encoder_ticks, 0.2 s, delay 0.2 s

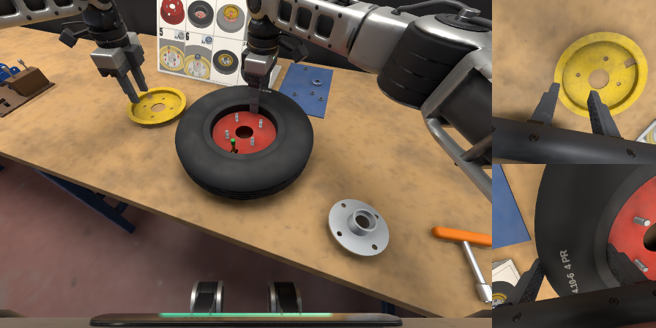R joints 87 2 -86 44 88 -92 151, 568 -35 78, -4 1 -100, -94 34 4, 81. L joints 100 35 -109 61 -76 82 -74, 573 278 92, 0 0 -100, 99 -14 0, 40. Torso joints 345. Base. Head 0 54. Camera 114 0 408, 59 0 -81, 0 -100 0
3041,2076,1066,2552,3045,1003,3771,81,3184,2441,802,2738,1184,2982,1205,40,345,0,0,2048,2048,2661

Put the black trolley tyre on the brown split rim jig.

3042,2092,1058,2598,3025,1018,3806,96,3184,2441,802,2738,1184,2982,1205,40,345,0,0,2048,2048,2661
